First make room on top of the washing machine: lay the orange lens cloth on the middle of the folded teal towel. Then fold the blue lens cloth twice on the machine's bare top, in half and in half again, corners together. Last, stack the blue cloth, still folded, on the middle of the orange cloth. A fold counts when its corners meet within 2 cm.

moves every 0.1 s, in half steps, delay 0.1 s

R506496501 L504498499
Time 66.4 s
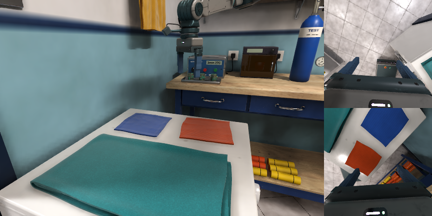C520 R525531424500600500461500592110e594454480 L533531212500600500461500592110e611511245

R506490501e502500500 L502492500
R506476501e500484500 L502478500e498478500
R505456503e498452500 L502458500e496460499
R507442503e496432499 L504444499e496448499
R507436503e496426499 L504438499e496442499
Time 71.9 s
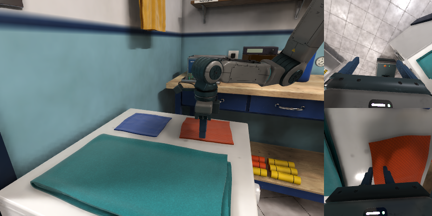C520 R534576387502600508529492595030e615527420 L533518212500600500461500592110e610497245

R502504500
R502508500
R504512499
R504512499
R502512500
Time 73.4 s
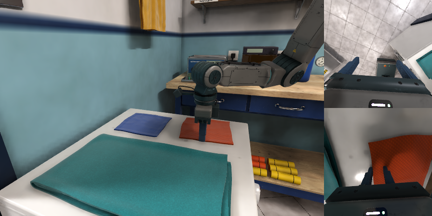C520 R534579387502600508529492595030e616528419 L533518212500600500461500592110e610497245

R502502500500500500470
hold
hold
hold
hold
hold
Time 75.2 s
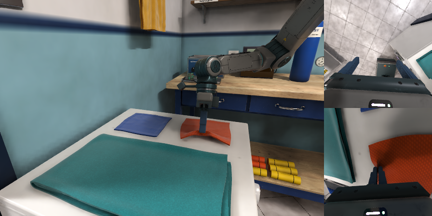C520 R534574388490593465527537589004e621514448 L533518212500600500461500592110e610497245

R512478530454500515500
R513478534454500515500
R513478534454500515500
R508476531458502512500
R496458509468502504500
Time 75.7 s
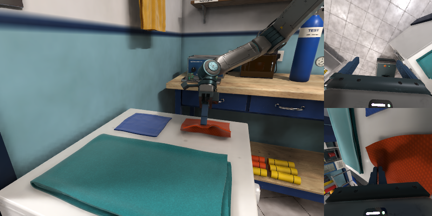C520 R536570394481574435521568571004e624499464 L533518213500600500461500592110e610497245

R484440481483502495500
R472424452496502489500
R467418437505502483500
R462416432511502482500
R459422428513502483500
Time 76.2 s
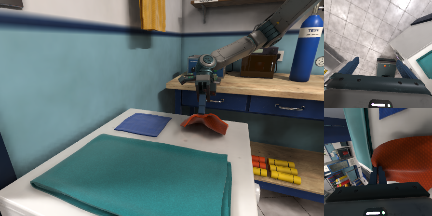C520 R532558390482566427524575562004e620494467 L533518212500600500461500592110e610497245

R451436426518504486500
R440450422522506488500
R434460421526508489500
R431462420529508490500
R431464418529508492500
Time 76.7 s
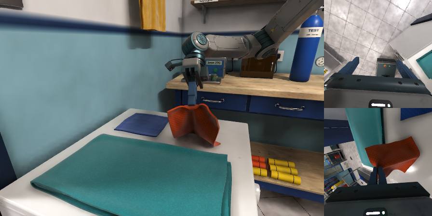C520 R520545374488577437534563570004e607507451 L533518213500600500461500592110e610497245

R431464418529510492500
R431466420529510492500
R428474424529512494500
R421492430530516498500
R414512435529520502500
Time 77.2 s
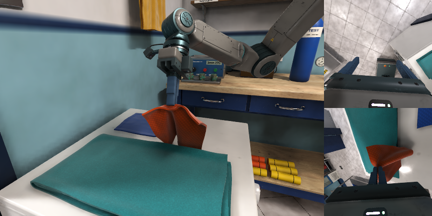C520 R504539357490589455542545579004e589518416 L533518212500600500461500592110e610497245

R409524440528522507500
R408532445528522507500
R415544450529520502500
R422556454530516498500
R429570459529512492500
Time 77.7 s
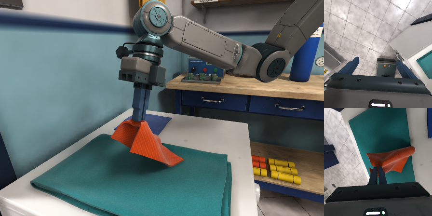C520 R484544344484596476554529579004e576515386 L533518212500600500461500592110e610497245

R435580462527510491500
R449588471515512493500
R465590478502516498500
R480582490490516502500
R489566496486514503500
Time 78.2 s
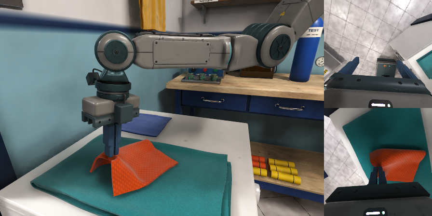C520 R471561336488599492563513576004e564502369 L533518212500600500461500592110e611498245

R494540503488510502500
R499520504
hold
hold
hold
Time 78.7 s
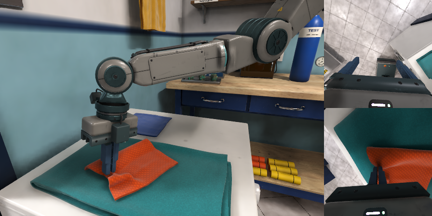C520 R469571335487598487568519571004e562500369 L533518212500600500461500592110e611498245

hold
R504496501
R504496501500500502523
hold
hold
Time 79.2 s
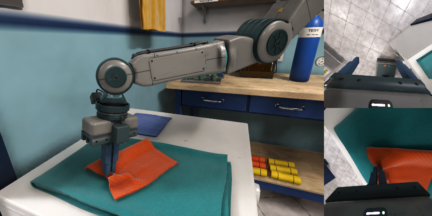C520 R469571336486598487568519571004e562501369 L533518212500600500461500592110e611497245

R502496500
R502490500
R501462504504500497500
R502434518507496495500
R503436556511490492500
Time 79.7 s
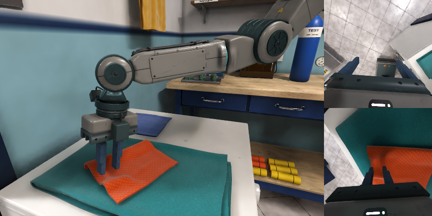C520 R468566336487599489568517572027e562501369 L533518212500600500461500592110e611497245

R509458598513484491503
R513482630513480491500
R515492640513478491500
R516496644513478491500
R516496642513478491500
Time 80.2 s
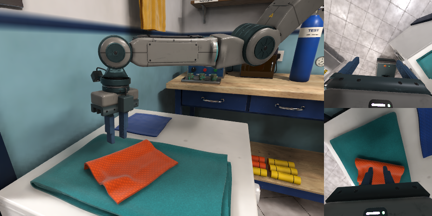C520 R470561358494600496559507581030e562503380 L533518212500600500461500592110e611497245

R515496640513478491500
R515496638511478492500
R516496633511478492500
R516498623511480492500
R512496604509482492500
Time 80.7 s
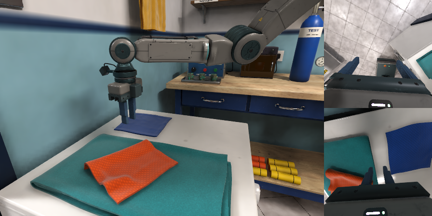C520 R473561388500600503544497590030e563504398 L533518212500600500461500592110e611497245

R510498582507486495500
R508496549
hold
hold
hold
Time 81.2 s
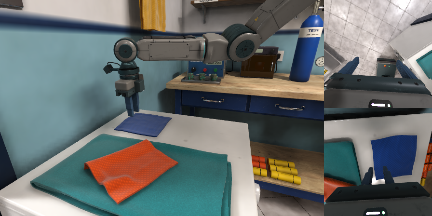C520 R474561402503600507537492592030e564502406 L533518212500600500461500592110e610497245

hold
hold
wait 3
R512494457498480498500
R520494417496460499500
R529496378495442497500
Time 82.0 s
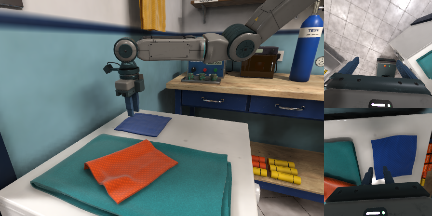C520 R475561400503600507535492593030e564503405 L533518212500600500461500592110e610497245

R534496363496434499500
R537496356496430499500
R537498354494428499497
R537496354494428499500
R535496355494430499500
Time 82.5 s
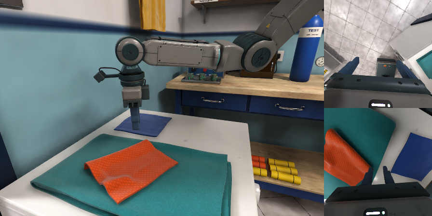C520 R481561372501600504487496599030e569509391 L533518212500600500461500592110e610497245

R533496359494432499500
R531496368496436501500
R527496389496446501500
R524496414496458501500
R514498448498474500500
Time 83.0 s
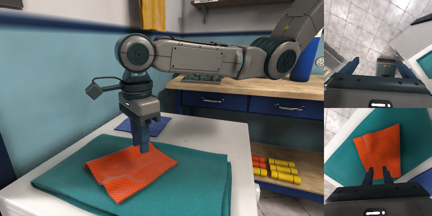C520 R487561342500600501441499581027e573512372 L533518212500600500461500592110e610497245

hold
R503498495
hold
hold
hold
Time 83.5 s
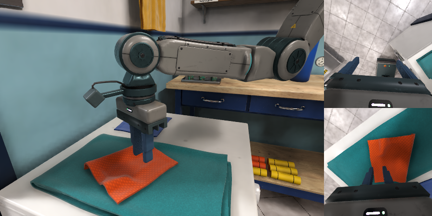C520 R489561336500600500433500574027e574511368 L533518212500600500461500592110e611497245

hold
hold
R503498504
hold
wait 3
R504526499
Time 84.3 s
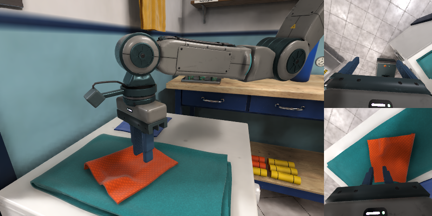C520 R489561336500600500433500574027e574511368 L533518212500600500461500592110e611497245

R506556499
R506570499
R504562499
R502538500
hold
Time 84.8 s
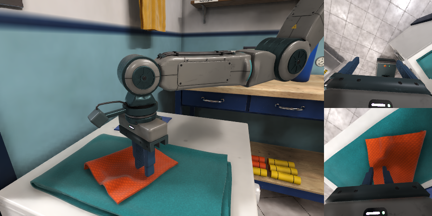C520 R489571336500600500433500574027e574512368 L533518212500600500461500592110e610497245

hold
R502498502500500500490
R502498502500500500490
R502498500500500500490
R502498500500500500490
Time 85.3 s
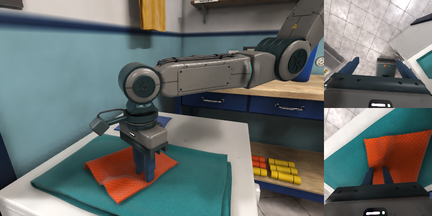C520 R489574336500600500433500574025e574512367 L533518212500600500461500592110e611497245

R502496500498500500492
R502496502498500500493
R502496502500500500495
hold
hold
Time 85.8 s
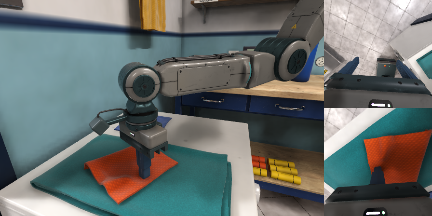C520 R489574336500600500433500574000e574512368 L533518212500600500461500592110e611497245

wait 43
R502498502500500500527
hold
hold
hold
hold
hold
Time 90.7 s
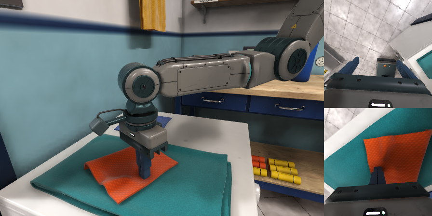C520 R489574336501600500433500574011e574511367 L533518212500600500461500592110e611497245

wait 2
R502498500
R502502500
R502502500500500502490
R502500500500500502490
R502498500500500500490
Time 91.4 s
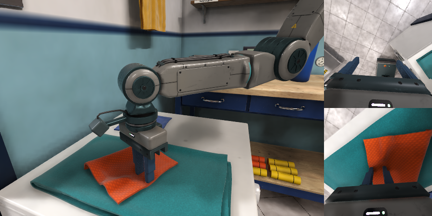C520 R489574336500600500433500574027e574511367 L533518212500600500461500592110e611497245

hold
R502498502
hold
hold
R502498500500500500491
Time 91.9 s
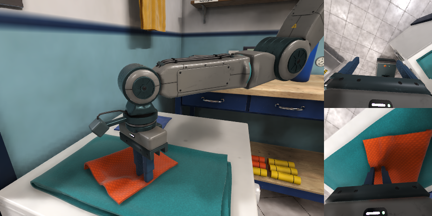C520 R489575336500600500433500574017e574511367 L533518212500600500461500592110e611497245

R502498500500500500491
R502498500498500500495
hold
hold
hold
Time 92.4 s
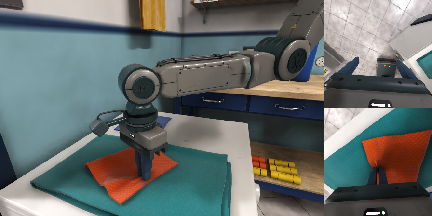C520 R489575336500600500433500574007e574511367 L533518212500600500461500592110e611497245

hold
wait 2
R520486496500494502500
R535476489500488502500
R546478485500484500500
R544484485502484500500
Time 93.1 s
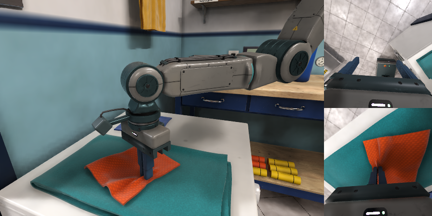C520 R491573335500600500431500572004e577514368 L533518212500600500461500592110e610497245

R533492490
R517494495500494500500
hold
hold
hold
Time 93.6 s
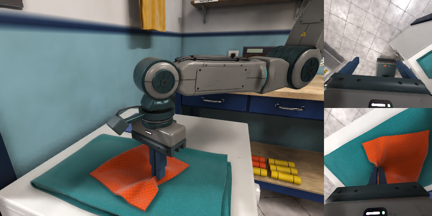C520 R497571333500600500426500567004e581517367 L533518212500600500461500592110e610497245

hold
R502496500500500500524
hold
R502498500
hold
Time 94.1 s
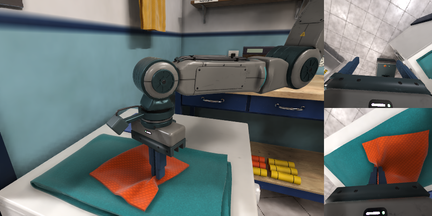C520 R497571333500600500426500567004e581517367 L533518212500600500461500592110e610497245

R502498502
hold
R501476506500502500500
R498440513500506500500
R488426541502520500500
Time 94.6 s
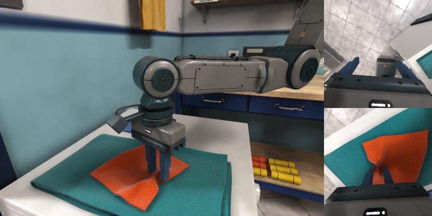C520 R497570333500600500426500567028e581517367 L533518212500600500461500592110e610497245

R473442583504542499500
R463470621504558499503
R456490641504568499500
R456496647504572499500
R455498645506572501500
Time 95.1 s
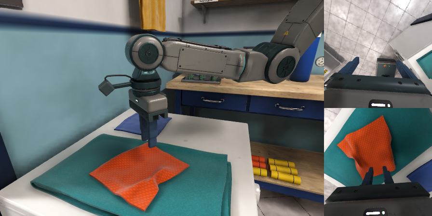C520 R490561354501600502454498589031e576515379 L533518212500600500461500592110e611497245

R457496643506572501500
R457496643507572503500
R458496641507570503500
R460496636505568503500
R463496621505560503500
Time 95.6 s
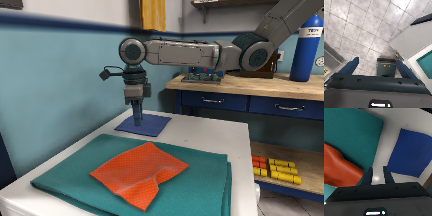C520 R480561385502600506507494600031e569509398 L533518212500600500461500592110e610497245

R471496600505550503500
R481494567504534501500
R491494536502518502500
hold
hold
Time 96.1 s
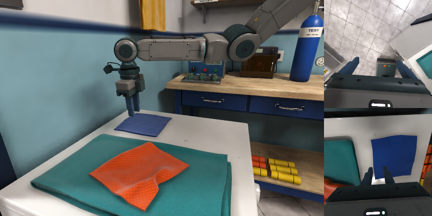C520 R475561402503600507535492593031e564502406 L533518212500600500461500592110e611497245

hold
hold
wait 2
R504496497
R505496495
hold
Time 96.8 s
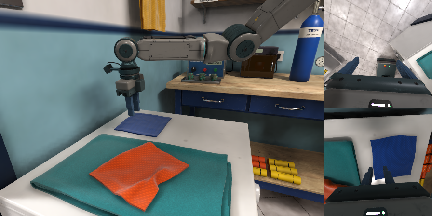C520 R475561402503600507535492593031e564502407 L533518212500600500461500592110e610497245

R504496497
hold
hold
R504524499
R504550499
R504568499
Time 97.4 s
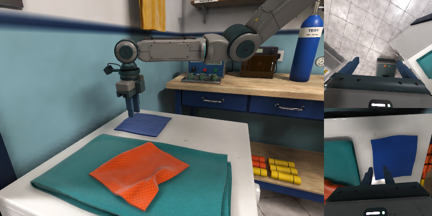C520 R475563402503600507535492593031e564502406 L533518212500600500461500592110e610497245

R504568497
R504558497
R504546499
R504530499
R502518500500500502470
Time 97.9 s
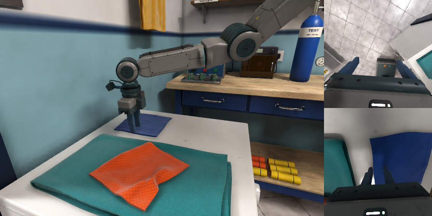C520 R475577402503600507535492593031e562502402 L533518212500600500461500592110e610497245

R502508500
hold
R504500499500500500500
hold
hold
